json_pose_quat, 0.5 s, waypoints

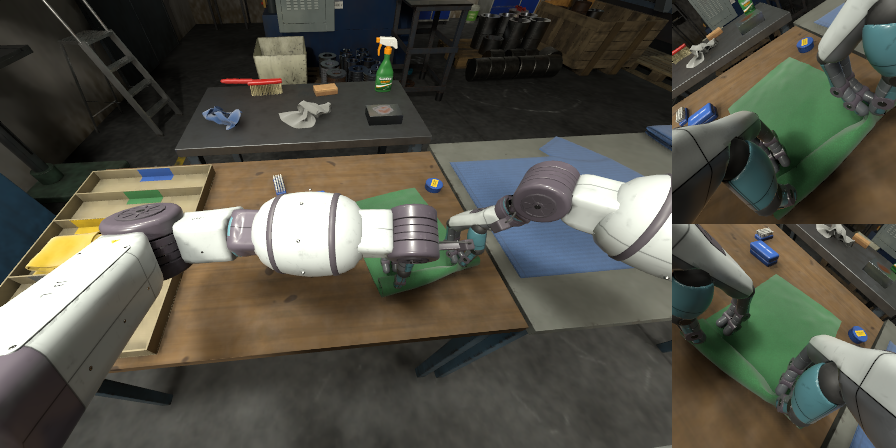R 511 -358 856, -34 -6 -94, 88 32 -34, 0, tips 23 54 151, 30 72 154, 6 68 153. L 496 -185 839, -25 -4 -97, -97 1 24, 29, tips 21 -33 153, 30 -83 154, 6 -83 154. Base. Head -6 50. Camera 205 -7 1406, 63 -6 -77, -10 -100 0
{"right": {"position": [0.511, -0.358, 0.856], "rotation": [0.124, -0.568, -0.804, 0.126], "gripper": 0.000, "thumb": [0.023, 0.054, 0.151], "index": [0.030, 0.072, 0.154], "middle": [0.006, 0.068, 0.153]}, "left": {"position": [0.496, -0.185, 0.839], "rotation": [0.103, 0.700, -0.703, -0.072], "gripper": 0.029, "thumb": [0.021, -0.033, 0.153], "index": [0.030, -0.083, 0.154], "middle": [0.006, -0.083, 0.154]}, "base": [0.000, 0.000, 0.000], "head": [-0.099, 0.881]}

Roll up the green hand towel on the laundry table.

{"right": {"thumb": [0.025, 0.074, 0.142], "index": [0.029, 0.055, 0.147], "middle": [0.006, 0.064, 0.151]}, "left": {"position": [0.495, -0.186, 0.838], "rotation": [0.100, 0.701, -0.703, -0.071], "gripper": 0.045, "thumb": [0.021, -0.026, 0.153], "index": [0.030, -0.091, 0.154], "middle": [0.006, -0.091, 0.154]}}
